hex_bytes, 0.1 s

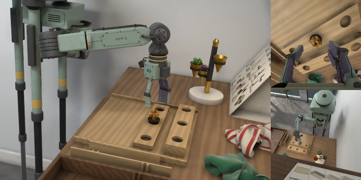R 121 505 1114, 7 99 -8, 73 0 69, 69. Base. Camera 619, 3 39 92, 100 -9 0

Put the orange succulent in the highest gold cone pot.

80A7FF83D8047FF817662800800800
